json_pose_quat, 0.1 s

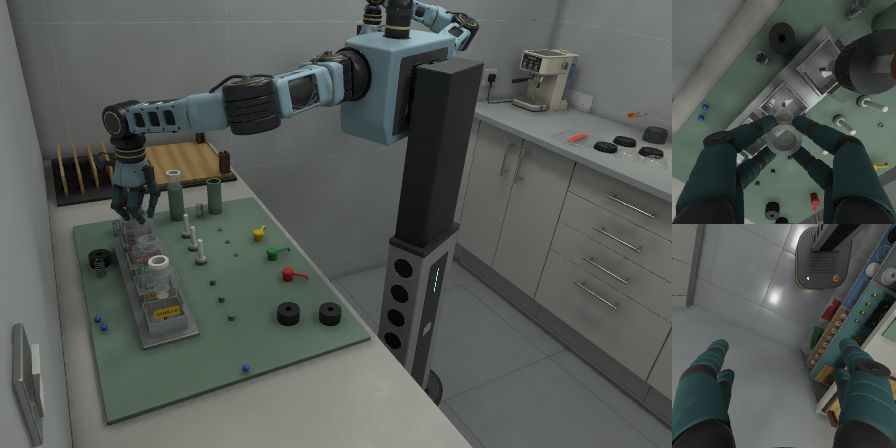R 339 -331 380, 0 0 -100, 0 100 0, 112, tips 19 -66 131, 19 66 131, -19 66 131, -19 -66 131. L 326 582 175, 2 0 -100, 35 -94 1, 15, tips 19 16 130, 19 -15 130, -19 -15 130, -19 15 130. Base. Camera -613 1149 736, 50 -72 -48, -80 -60 6
{"right": {"position": [0.339, -0.331, 0.380], "rotation": [0.001, 0.000, -1.000, 0.000], "gripper": 0.112, "thumb": [0.019, -0.066, 0.131], "index": [0.019, 0.066, 0.131], "middle": [-0.019, 0.066, 0.131], "ring": [-0.019, -0.066, 0.131]}, "left": {"position": [0.326, 0.582, 0.175], "rotation": [0.002, 0.984, 0.176, 0.008], "gripper": 0.015, "thumb": [0.019, 0.016, 0.130], "index": [0.019, -0.015, 0.130], "middle": [-0.019, -0.015, 0.130], "ring": [-0.019, 0.015, 0.130]}, "base": [0.000, 0.000, 0.000]}

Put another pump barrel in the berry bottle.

{"left": {"position": [0.326, 0.583, 0.174], "gripper": 0.001, "thumb": [0.018, 0.013, 0.128], "index": [0.020, -0.011, 0.128], "middle": [-0.018, -0.011, 0.128], "ring": [-0.018, 0.011, 0.128]}}
